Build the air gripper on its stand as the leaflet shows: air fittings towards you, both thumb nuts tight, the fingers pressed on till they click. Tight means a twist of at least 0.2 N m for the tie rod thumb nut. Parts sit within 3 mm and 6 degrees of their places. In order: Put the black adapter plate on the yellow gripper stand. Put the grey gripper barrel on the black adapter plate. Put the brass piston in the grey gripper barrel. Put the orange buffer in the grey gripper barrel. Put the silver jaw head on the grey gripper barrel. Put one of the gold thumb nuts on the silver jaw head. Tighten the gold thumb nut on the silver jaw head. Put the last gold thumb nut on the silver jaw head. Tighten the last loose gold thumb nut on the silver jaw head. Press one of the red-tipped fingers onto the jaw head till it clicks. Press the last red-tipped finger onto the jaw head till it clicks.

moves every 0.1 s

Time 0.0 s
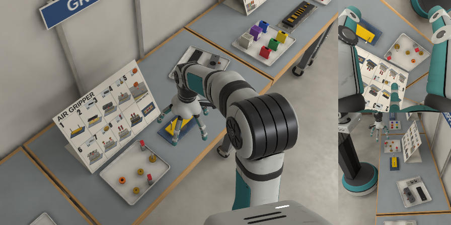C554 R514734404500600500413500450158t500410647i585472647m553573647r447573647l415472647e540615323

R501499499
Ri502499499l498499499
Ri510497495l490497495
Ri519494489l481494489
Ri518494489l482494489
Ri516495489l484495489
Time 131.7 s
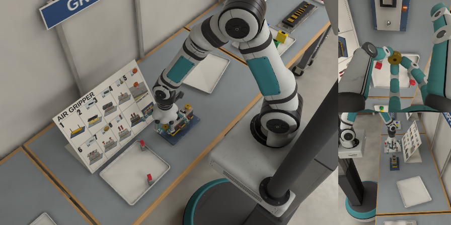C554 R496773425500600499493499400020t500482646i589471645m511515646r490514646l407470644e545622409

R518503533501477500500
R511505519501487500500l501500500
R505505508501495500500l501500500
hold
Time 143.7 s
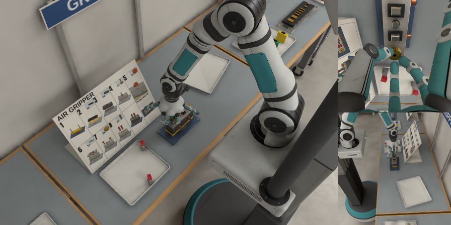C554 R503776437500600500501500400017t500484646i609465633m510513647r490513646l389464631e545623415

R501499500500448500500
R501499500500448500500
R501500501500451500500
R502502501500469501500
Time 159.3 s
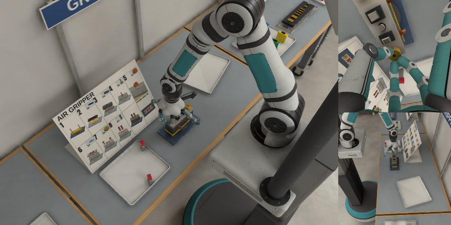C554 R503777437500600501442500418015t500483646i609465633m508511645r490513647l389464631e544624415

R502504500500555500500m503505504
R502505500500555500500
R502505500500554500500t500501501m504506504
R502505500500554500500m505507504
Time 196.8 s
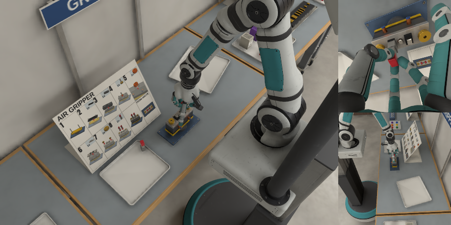C554 R515768450492599507410490543014t500486645i589471645m507511645r489515647l411471646e559617414

R502503499t500499500m500500499r500499500
Rm500501500r500501500
Rt500499500
Rt500499500m501501500r500500499
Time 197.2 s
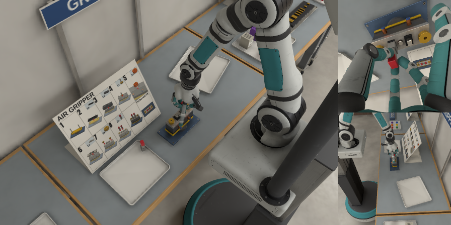C554 R515769450492599507410490543018t500485645i589471645m508512645r488517648l411471646e559617415

R502500500t500498500i502499499m502502500r499500499l498500499
Rt500493500i506498497m505507500r497503499l494498497
Rt500491501i514495492m506508501r495505499l487496492
R499495498500501499500t500492501i516495491r495505499l484495490
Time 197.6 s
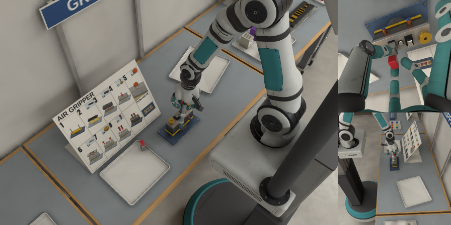C554 R516769450492599507410490543028t500479646i594469642m512517645r486520647l406470643e559617415

R496489496499503499500i513496491r498502500l485495489
R484484488498507499500i511497492l489496492
R471481478498513498500m501501500r501499500l492497493
R459489470498518498500i507498493l495498496
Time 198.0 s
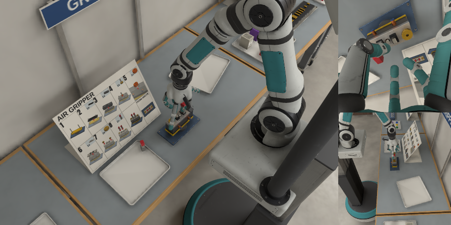C554 R509763445495600506415493552036t500474646i608465633m514520646r484522647l391464632e559616410

R453502464498521499500i504499496l497499497
R450515462497523499500i503499497
R449523462497523499500i504499496
R453530465497522500500i504499496
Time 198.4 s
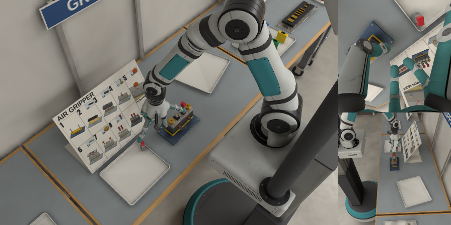C554 R487768429499600504437496577036t500474646i610464632m515521646r484522646l388463629e544622407

R458535468497522500500i504499496
R468531475497518501500
R479523483497512501500i504498496
R490512492497506501500
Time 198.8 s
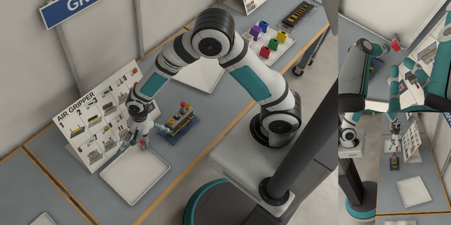C554 R472781417501600501460500591036t500474646i612464630m515521646r484522646l388463629e528633405

R498504497i503499497
R501500500i500500499
hold
Ri501500499
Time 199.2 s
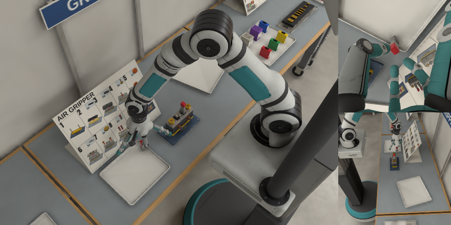C554 R472782417500600499460501592036t500474646i610464632m515521646r484522646l388463629e527634405

Ri504499496
R501501500i504499496
R501506501500499500500
R501512501500498500500i503499497
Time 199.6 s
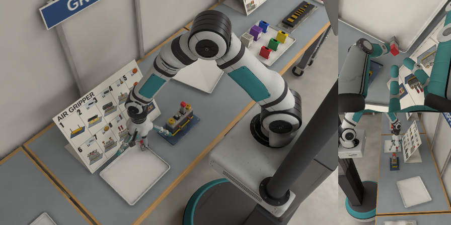C554 R472783417500600499460501591036t500474646i611464631m515521646r484522646l388463629e526635405

R501517501500498501500
R501518500
R501513500
R501506500501500500500i502499498
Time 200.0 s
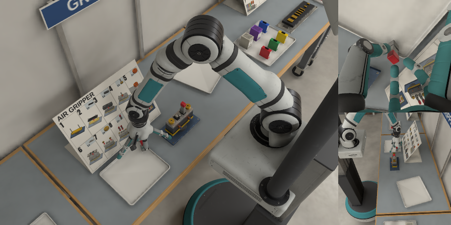C554 R471791417500600499458500591036t500474646i612464630m515521646r484522646l388463629e522639406

R501502500
hold
Ri500500499
hold
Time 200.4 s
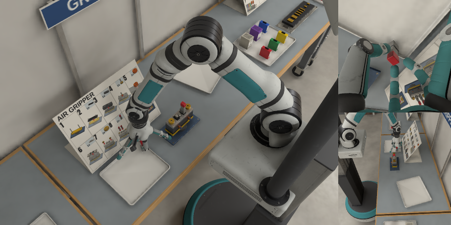C554 R471791417500600500458500591036t500474646i612464630m515521646r484522646l388463629e522640406

Rt500502500m499499500r501498500
Rt500505500m498497500r503496500
hold
Rt500505500m498496500r503496500
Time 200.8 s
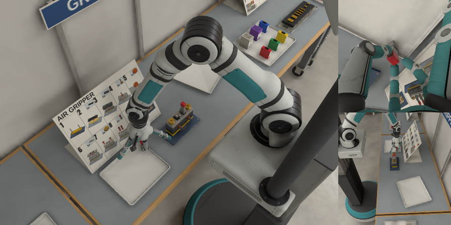C554 R471791417500600500458500591028t500479646i609465633m513519646r487518647l388463629e522640406

Rt500505500m498496500r503496500
Rt500505500m498496500r503496500
Rt500505500m497496500r503496500
R502499500t500499500r500500499
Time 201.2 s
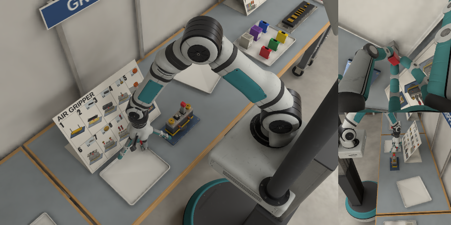C554 R471791417500600500458500591021t500483647i609465633m511515647r489516648l388463629e522640406

Rm497496500r500500499
Rt500508496i503499497m497496497r505494496l501501501
Rt500518490i501500499m493491493r509487493l504501503
Rt500518490i497501502m493491492r510487492l506502505
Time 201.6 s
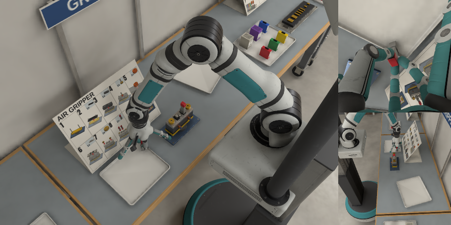C554 R472791417500600500458500591015t500486645i608465634m508510644r489516647l390464631e522640406

Rt500513493i495501504m494493495r509487492l506502505
R501497500t500513493i495501504r510484490l506502505
R502492501500499500500i497501502m494495496l506502505
R506484503500498500500l506502504
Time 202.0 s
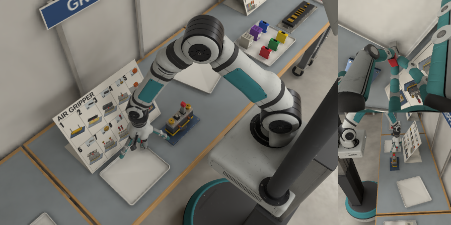C554 R472790417500600500457500590014t500486646i601467639m508509644r489516647l396466636e522639406

R513473508500496500500m494496496l506502504
R520463514500493500500i497501502l506502504
R528459520500490500500t500514491i496501503r511483489l506502504
R536460525500489500500t500516490m492494495r512481487l506502504
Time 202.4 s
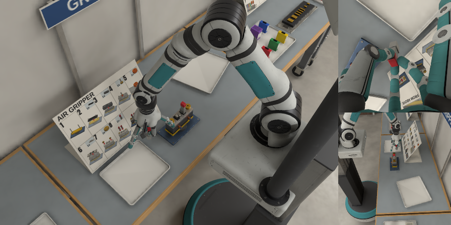C554 R481774424500600500447500585014t500486645i598468641m508510644r489516647l403468641e534628407

R541464529500488500500t500518488i498501501m491493494r514480486l507502504
R543469531500488500500t500519487i502500499m491492493r515479484l507502503
R544475532500488499500
R543482530500488499500r515478484
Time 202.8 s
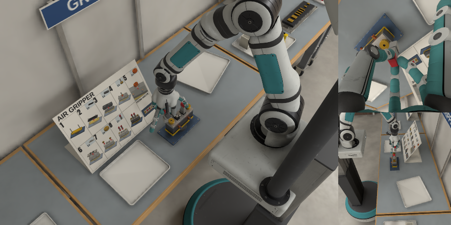C554 R497763436499600500434500575013t500487645i597469642m507509644r489516647l411471645e552618409

R536493525500491499500i503499498m491493494
R527501518501494499500
R515505510501496499500t500518488m491494494
R506505505t500516490m492496495r514479485l500500501
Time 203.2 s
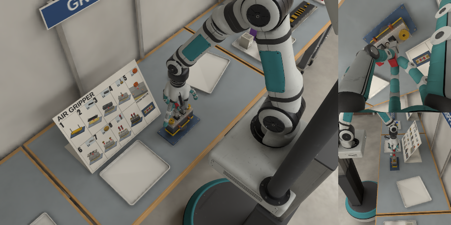C554 R508762444499600500427500568013t500487645i600468640m507510644r489516647l411471645e558616411

Rt500512493m494499498r512482488
hold
hold
R502500499502494500500r512482487
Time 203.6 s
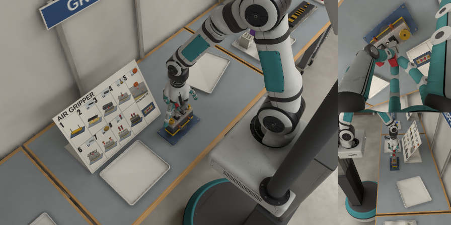C554 R508763444500600500426500567014t500486645i600468640m507510644r489516647l411471646e557617412

R503500497503489501500
R503500497504487501500
R503500497504486501500
R503500497504486501500t499513493m493499498r513482487
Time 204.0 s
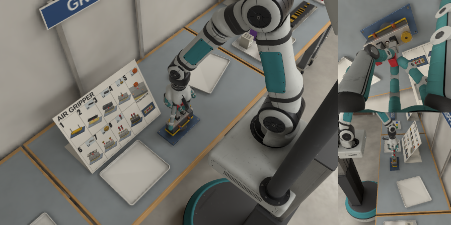C554 R509763443498600506414495551014t500486645i600468640m507510644r489516647l411471646e558616410

R503500497504487500500
R502500499503492500500
hold
hold
Rt499513492m493500497r514481486
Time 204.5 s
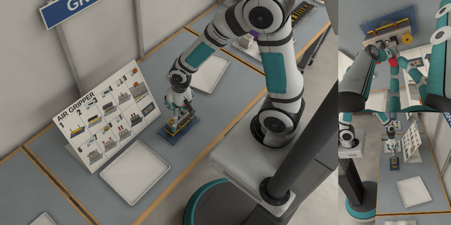C554 R509763443497600509410494542014t500486646i600468640m507510645r489516647l411471646e559616409

hold
hold
R502500500499500500500
R502501500498499501500t499512492m494500498r514481485
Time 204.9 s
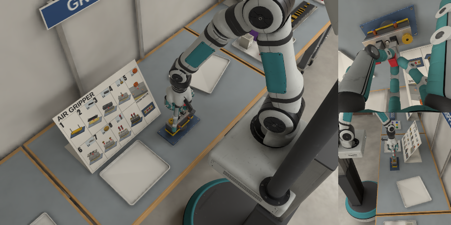C554 R509763443497600508410494542014t500487646i600468640m507511644r489516647l411471646e559616409

R502501500498498501500
R502502500
R501504500
R501504500t499512493m494501499r515481485
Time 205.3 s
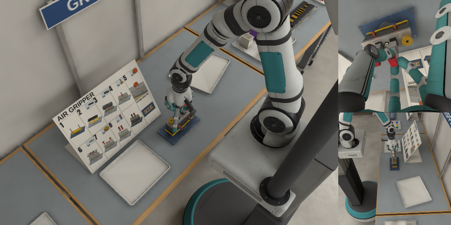C554 R509765442497600507409494541014t500486645i600468640m507511644r489515646l411471646e558616410

R501504500
R502504500
R502504500
R502503500
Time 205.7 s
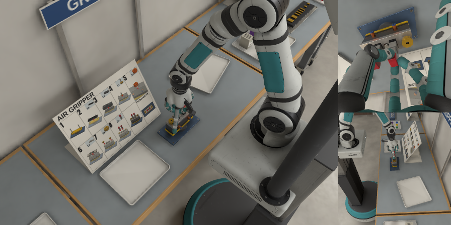C554 R509767442497600507409494541014t500486645i600468640m507511645r489516646l411471646e556617411

R502504500t499512493r515480484
R502504500
R502503500t499513492r516479483
Rt499515491m493499497r517477481
Rt499517490m492497496r518476480
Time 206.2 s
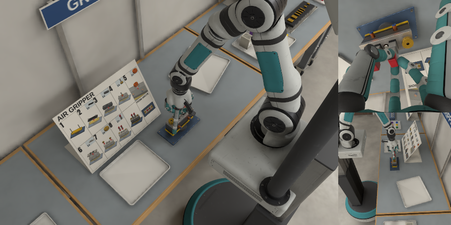C554 R509768443496600507409494541014t500487645i600468640m507511644r490516646l411471646e555618412

Rt499518489m491496496r518475479
Rt499518489r518475478
R501499500t499517489
Rt499517489r518475479
Rt499518489r519475478
Rt499518489m492497496
Rt499518489r519475477
Rt499517489
Rt499517489r519474477
Rt499517489
Rt499513492m495498497r514481485
R502501500t500504498m498499499r504494496
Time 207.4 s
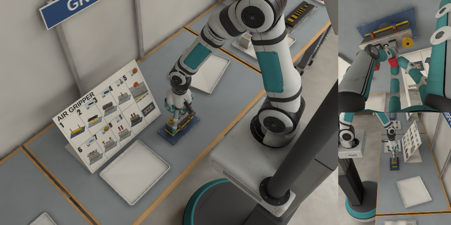C554 R509768443497600507409494541014t500487645i600468640m507511645r490516646l411471646e555618412

R502503500t500499500m500501500r500501500
Rm500501500
R502502500t500499500m500501500r500500499
R502501500t500499500m501501500r500500499
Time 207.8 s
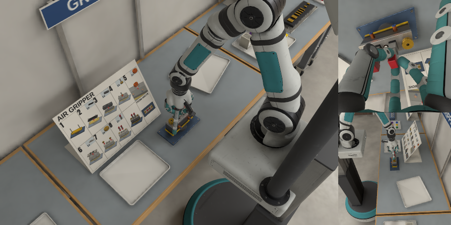C554 R509769443497600507409494541018t500485646i600468640m508512645r489518646l411471646e555618412

Rt500496500m502503500r498501500
Rt500490500i505498496m506508501r495505500l491497495
R502498500t500488501i509497493m508510501r492508500l487496492
R501492500499500499500t500491501i507497494r494506500l487496492
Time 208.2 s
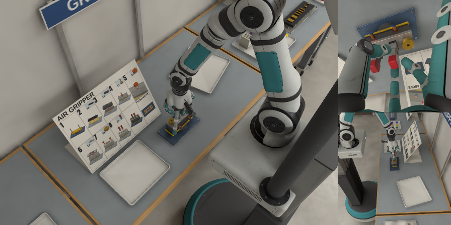C554 R509768442497600506409495541035t500475646i604467637m513519646r484523646l403468641e555618412

R502484500498500499500i505498496m504505501r498502500l487496491
R505471498497501499500i505498496l489497492
R509461496497500499500i506498494r502498500l490497492
R513455493498500499500
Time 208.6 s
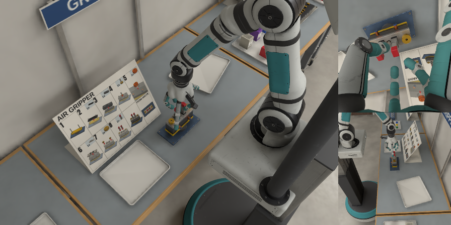C554 R510758442498600503409497541040t500472647i609465633m516522646r483524646l391465633e564614407

R514457492498500499500
R512467493497500498500i502499498l498499498
R508479496
R504490499i505499496
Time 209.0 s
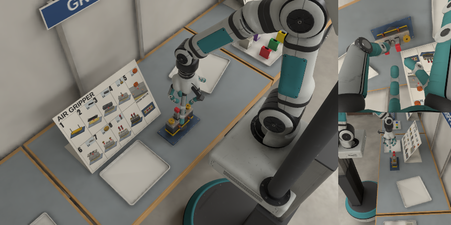C554 R515743438500600500409500541039t500472647i608465634m516522646r484523646l388463629e577610399

hold
Ri504499496
Ri503499497
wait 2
Ri504499496
R501500501
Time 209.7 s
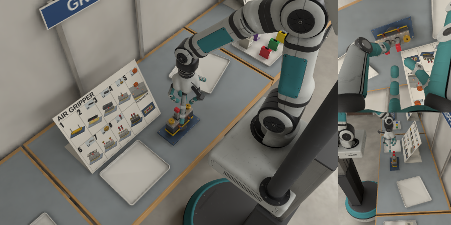C554 R515743438500600500409500541039t500472647i611464631m516522646r484523646l388463629e577610398

Ri503499497
hold
hold
hold
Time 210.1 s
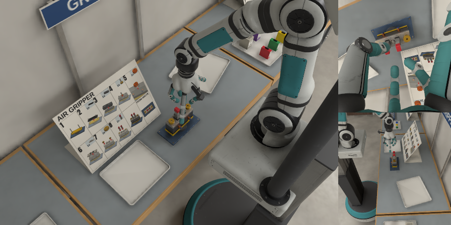C554 R515743439500600500409500541039t500472647i611464631m516522646r484523646l388463629e577610399

hold
hold
hold
hold
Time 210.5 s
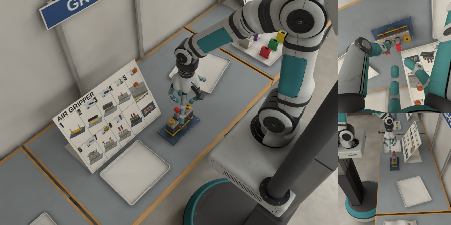C554 R515743439500600500409500541039t500472647i611464631m516522646r484523646l388463629e577610399

done
